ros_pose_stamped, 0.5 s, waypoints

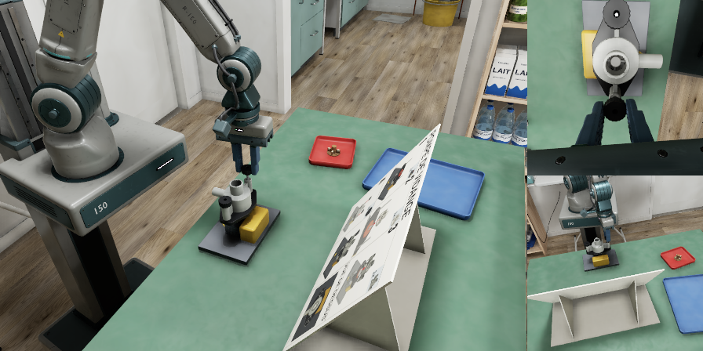R 416 154 149, 0 0 -100, -97 -26 0, 26. Camera 891 -442 674, -48 66 -59, 83 56 -4
pose: {position: {x: 0.4161, y: 0.1541, z: 0.1489}, orientation: {x: -0.793, y: 0.610, z: 0.001, w: 0.001}}
gripper: {position: 0.0258}

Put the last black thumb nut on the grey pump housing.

pose: {position: {x: 0.4158, y: 0.1516, z: 0.1453}, orientation: {x: -0.792, y: 0.610, z: 0.001, w: 0.001}}
gripper: {position: 0.0000}
